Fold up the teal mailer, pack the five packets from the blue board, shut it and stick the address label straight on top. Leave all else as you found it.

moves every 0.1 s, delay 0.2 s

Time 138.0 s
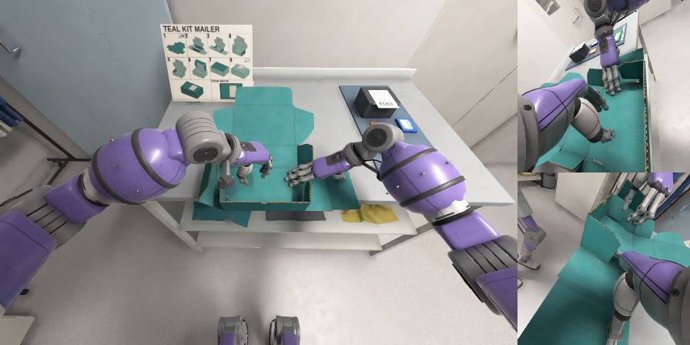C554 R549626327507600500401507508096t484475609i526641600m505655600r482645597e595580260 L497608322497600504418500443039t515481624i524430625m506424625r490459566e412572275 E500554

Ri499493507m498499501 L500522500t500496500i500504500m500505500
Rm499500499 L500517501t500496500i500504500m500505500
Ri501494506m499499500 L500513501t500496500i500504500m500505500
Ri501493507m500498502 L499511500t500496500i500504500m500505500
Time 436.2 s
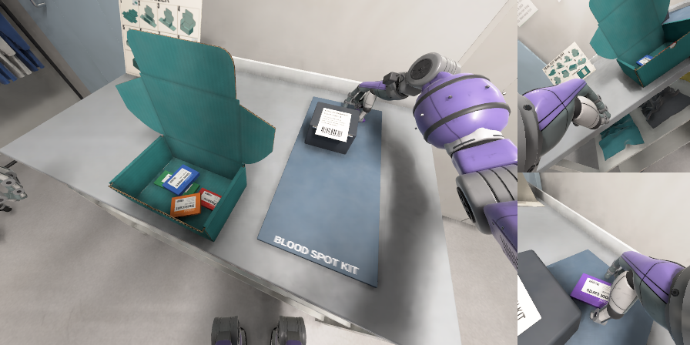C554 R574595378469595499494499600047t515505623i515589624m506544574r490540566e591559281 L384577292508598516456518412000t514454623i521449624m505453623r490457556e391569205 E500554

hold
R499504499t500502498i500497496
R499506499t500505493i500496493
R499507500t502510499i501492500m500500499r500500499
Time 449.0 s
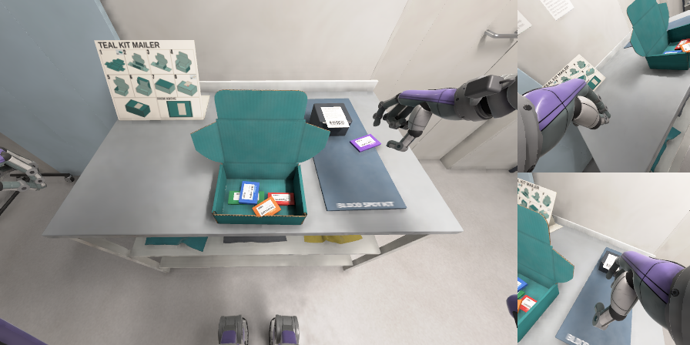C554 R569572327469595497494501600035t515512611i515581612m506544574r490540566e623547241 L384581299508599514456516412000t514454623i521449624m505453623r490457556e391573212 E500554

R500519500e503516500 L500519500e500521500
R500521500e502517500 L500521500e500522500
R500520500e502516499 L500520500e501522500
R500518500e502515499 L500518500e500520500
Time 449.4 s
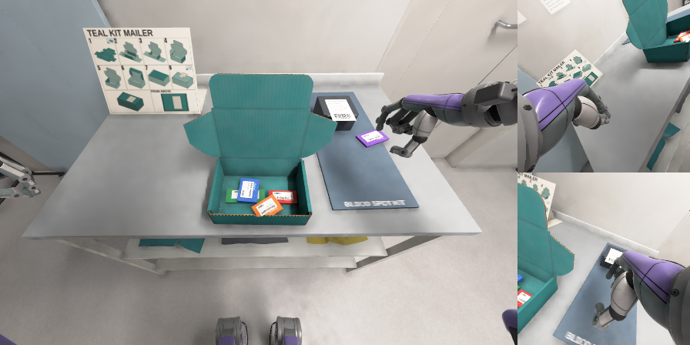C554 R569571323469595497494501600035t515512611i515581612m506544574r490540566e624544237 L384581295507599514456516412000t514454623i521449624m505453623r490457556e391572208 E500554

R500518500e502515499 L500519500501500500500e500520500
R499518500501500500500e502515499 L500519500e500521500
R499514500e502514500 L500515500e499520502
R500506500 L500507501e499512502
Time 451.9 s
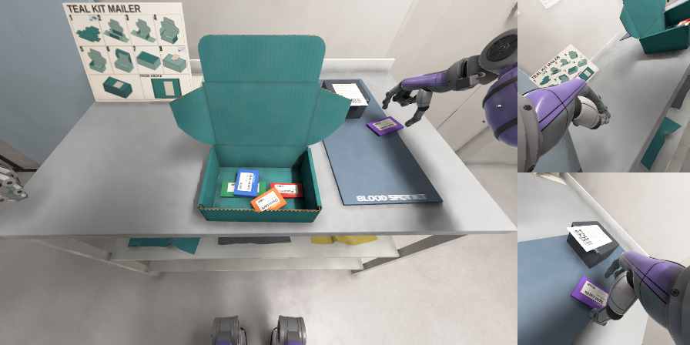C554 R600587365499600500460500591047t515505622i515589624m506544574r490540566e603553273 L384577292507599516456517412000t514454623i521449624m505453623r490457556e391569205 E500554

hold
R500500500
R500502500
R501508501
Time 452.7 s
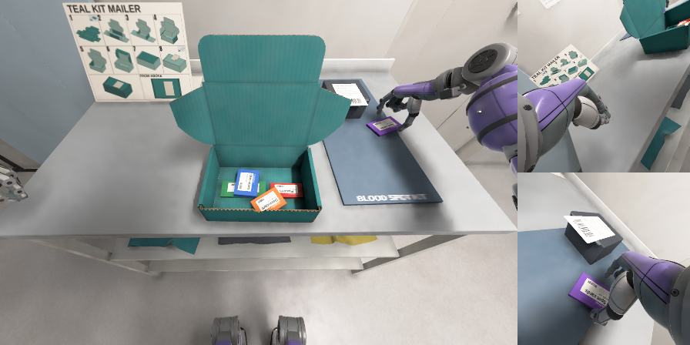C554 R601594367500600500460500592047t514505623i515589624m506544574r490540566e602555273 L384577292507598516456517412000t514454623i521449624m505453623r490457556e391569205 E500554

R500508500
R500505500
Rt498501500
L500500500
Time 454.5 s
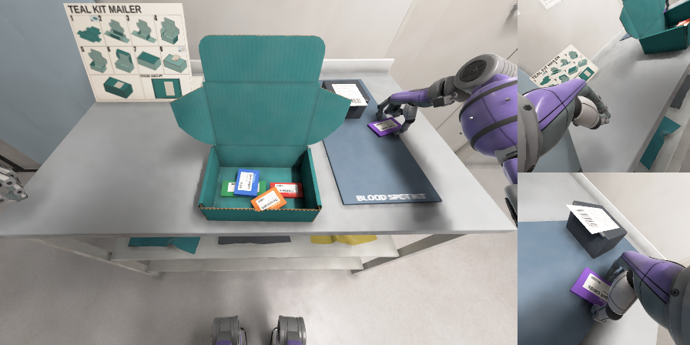C554 R602596366501600499461502592036t516511622i516579620m506544567r490541558e602555275 L384578292508598516456517412000t514454623i521449624m505453623r490457556e391570206 E500554

Rt500511497
Ri500493499m500501498r500501499
Rt500510497i501493499
hold
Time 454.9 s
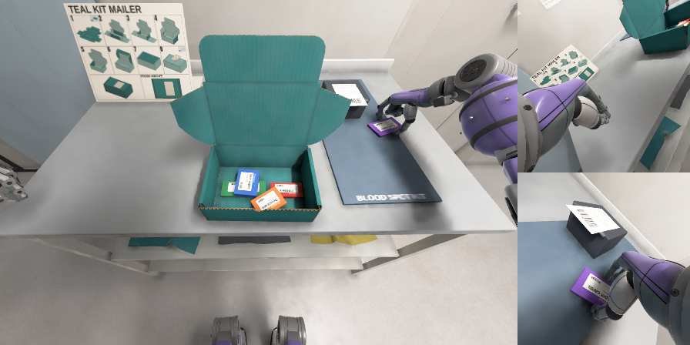C554 R602596366501600498460502592036t516512622i515580620m506545563r490543556e602555275 L384577292508598516456517412000t514454623i521449624m505453623r490457556e391570206 E500554

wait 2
R497510503
R497509503
R497507503
R497506503
R497504503
R497503502
R498501502t500506497
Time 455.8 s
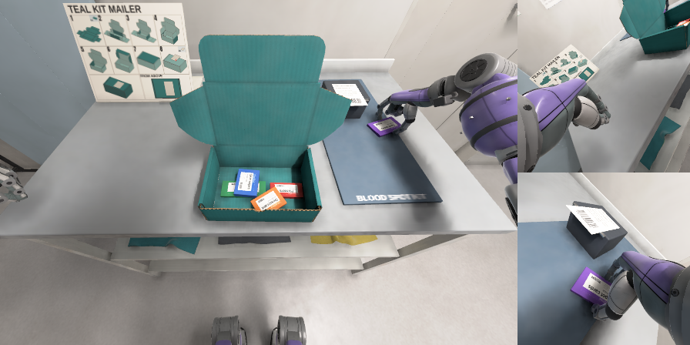C554 R602596366501600499460502592035t516513622i516581620m506545562r490543556e602555274 L384577292507598516456517412000t514454623i521449624m505453623r490457556e391570205 E500554

R499499501
R499496501
R500494500
R500492500
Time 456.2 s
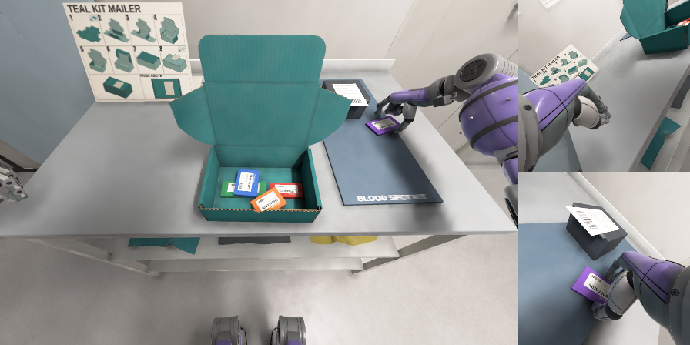C554 R601596367500600500460500592034t516515621i515583620m506545562r490543556e602555274 L384577292507598516456517412000t514454623i521449624m505453623r490457556e391569205 E500554

R500491500
R500490500
R500488500
R501486500
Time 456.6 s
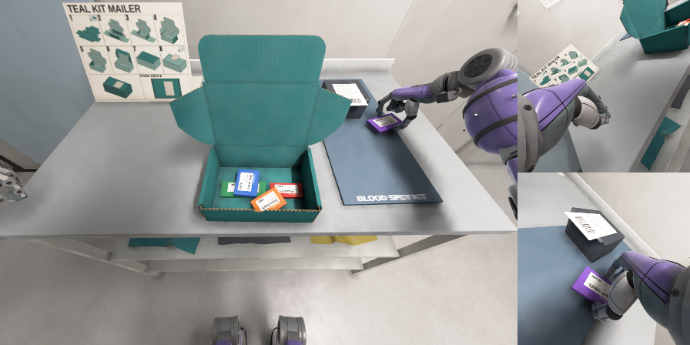C554 R601593367500600500460500592034t517515620i515583620m506545562r490543556e602554274 L384577292507598516456517412000t514454623i521449624m505453623r490457556e391569205 E500554

R501486500
R500491499t499504499i501489499
R500496500
hold
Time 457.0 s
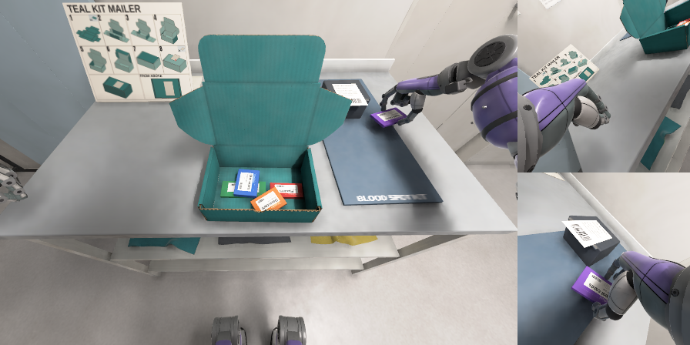C554 R601587367500600500460500592034t517515620i515583620m506545562r490543556e603552274 L384577292507598516456517412000t514454623i521449624m505453623r490457556e391569205 E500554

hold
R491494487500493500500
R482488475500485500500
R479485469500481500500
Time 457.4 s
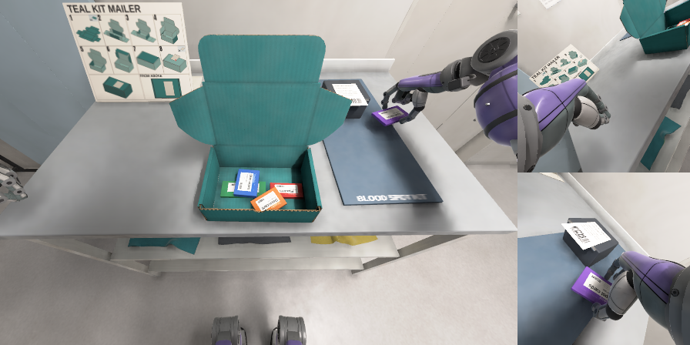C554 R601586366500600500459500591034t516514621i515582620m506545562r490543556e604552273 L384577292507598516456517412000t514454623i521449624m505453623r490457556e391569205 E500554

R479486470500481500500
R479486470499481500500e512497485
R479485469499481501500
R479485469499481501500
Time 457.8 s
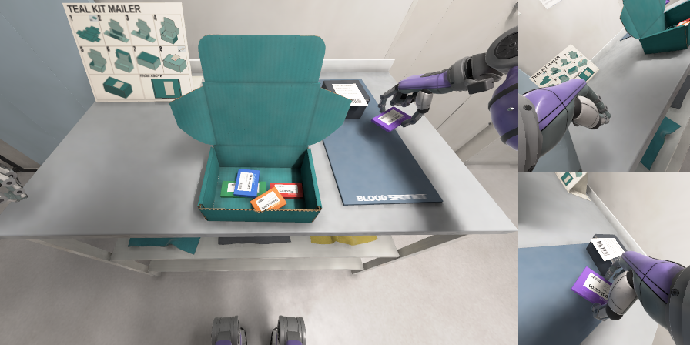C554 R592580354501600501437500578034t516514621i516582620m506545562r490543556e609553266 L384577292508598516456517412000t514454623i521449624m505453623r490457556e391569205 E500554

R479486470499482500500
R477488468499482500500
R475491466499482501500
R474493465500482501500
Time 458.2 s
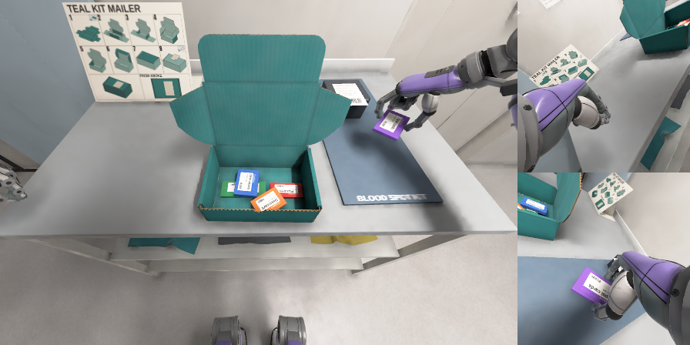C554 R583574341501600501419500558034t516514621i516582620m506545562r490543556e613552261 L384577292508598516456517412000t514454623i521449624m505453623r490457556e391569205 E500554

R474494464499482501500
R474494464499482500500
R473495464499482500500
R472495467500484501500
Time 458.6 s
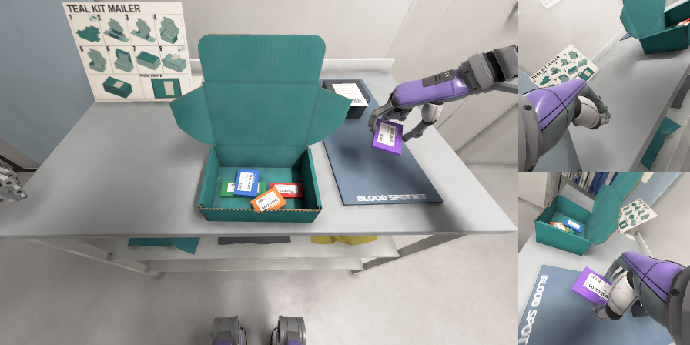C554 R572571326500600501406500535034t516514621i516582620m506545562r490543556e615552256 L384577292507598516456517412000t514454623i521449624m505453623r490457556e391569205 E500554

R469496471500486501500
R463498478501490500500
R459500486501494500500
R457500490502496500500
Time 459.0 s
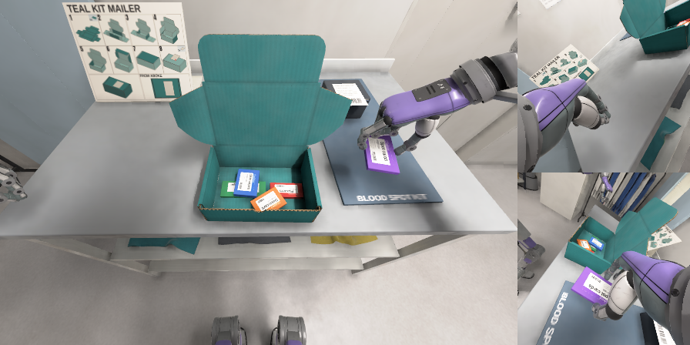C554 R559569313500600502401500514034t516514621i516582620m506545562r490543556e615553255 L384577292507598516456517412000t514454623i521449624m505453623r490457556e391569205 E500554

R456500491502497500500
R456500492502497501500
R456500495501498501500
R456500498
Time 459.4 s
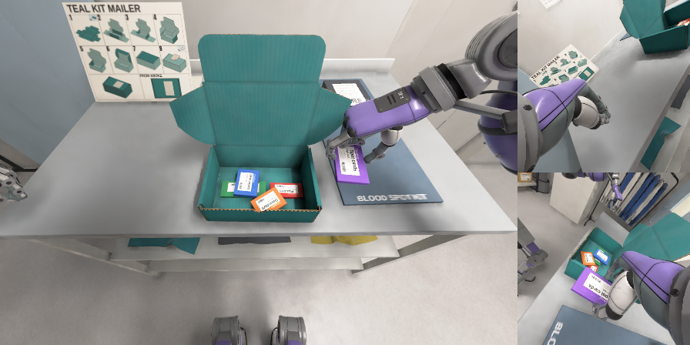C554 R541569308501600504400501508034t516514621i516582620m506545562r490543556e608558263 L384577292507599516456517412000t514454623i521449624m505453623r490457556e391569205 E500554

R455500501t500504499i500496500
R455500502
R456501502t500489498i499509493m500498512r500497510
R456501502t499489497
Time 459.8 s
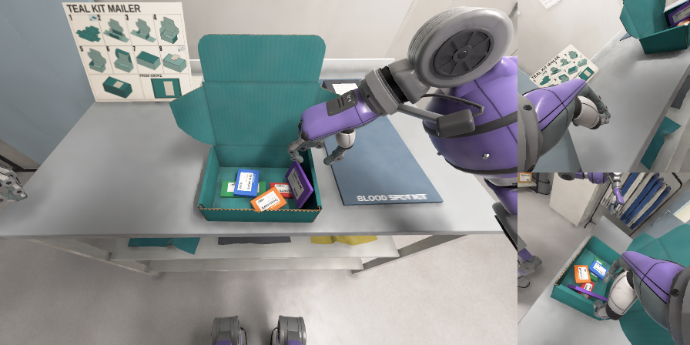C554 R520569308501600505400500507024t516520619i516573620m506545562r490543556e596561275 L384577292507599515456517412000t514454623i521449624m505453623r490457556e391569205 E500554

R456502502t499491496i499506492
R459509504t500502491i500499494
R464517506t501505491i501496495
R476524505t501507492i501495498
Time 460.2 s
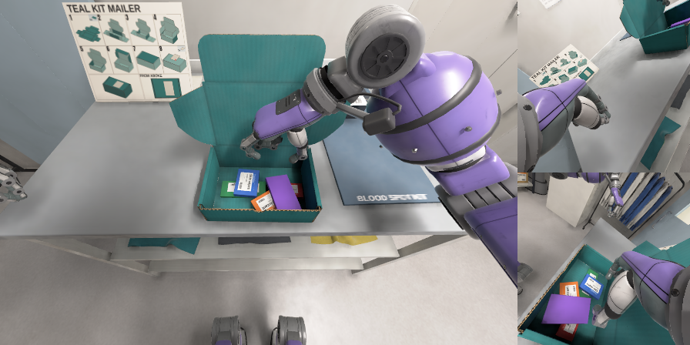C554 R501571309501600505400500507036t515510615i515580610m506543574r490540566e582563284 L384577292507599516456517412000t514454623i521449624m505453623r490457556e391569205 E500554

R489529503t501505496i501496500
R496531502t500505498i500495500
R499530502t500505499i500495500
R500524501t501505500i501495500
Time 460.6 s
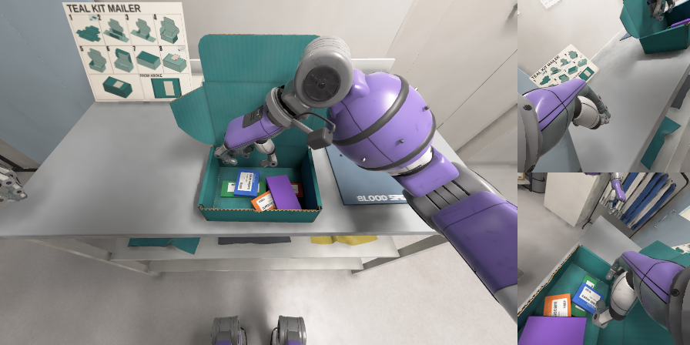C554 R494581310500600505400500507027t516517607i517575608m506543574r490540566e577568283 L384577292507599516456517412000t514454623i521449624m505453623r490457556e391569205 E500554

R500517500i501495500
R500512500i501495500
R500510500t500502500i500495500
R500505500t500503500i500495500
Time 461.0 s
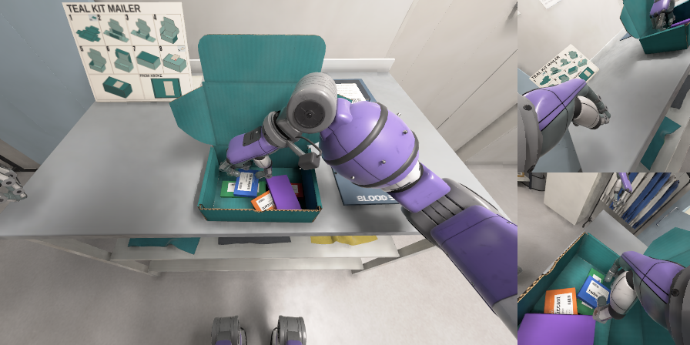C554 R494590311500600505400500507018t517523607i518567608m506543574r490540566e578572280 L384577292507598516456517412000t514454623i521449624m505453623r490457556e391569205 E500554

R500502500t500504500i500495500
Rt501504500i501495500
Rt501504500i501495500
Rt500504500i500495500
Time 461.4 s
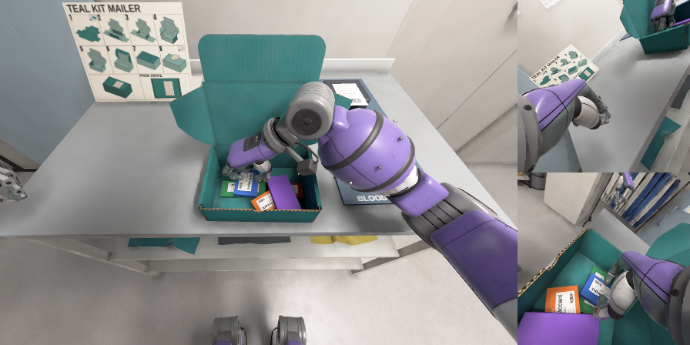C554 R494592311500600505400500507011t517527607i518561608m506543574r490540566e578573279 L384577292507598516456517412000t514454623i521449624m505453623r490457556e391569205 E500554

Rt500504500i500495500
R500499500t500500499i499505500
R500498500t499493499i498513499
R500497500t499488500i498518499
